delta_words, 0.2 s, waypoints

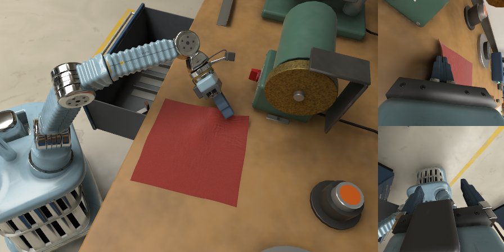R -648 633 16, 0 100 0, -89 0 -45, 94. L 143 664 472, 58 58 -57, -18 -59 -78, 2. Camera 1574, 4 84 54, 100 -4 0

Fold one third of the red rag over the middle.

R right 0 tipaway 0 L right 1 down 2 away 3 tipaway 0 close 2
